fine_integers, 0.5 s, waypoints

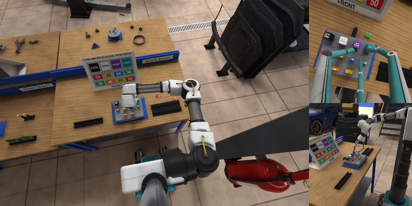R 524 71 115, 41 -1 -91, -19 -98 -8, 46, tips 0 -29 200, 25 15 200, -25 15 199. Base. Camera 36 -15 1137, 40 -7 -91, -18 -98 0
52378,7092,11476,-30217,3093,-6468,4588,0,-2946,19986,2546,1489,19964,-2510,1466,19928,0,0,0

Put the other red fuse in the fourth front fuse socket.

54141,1708,11067,-25830,14526,-4248,4626,0,-2968,19990,2575,1509,19970,-2531,1476,19969,5,0,2
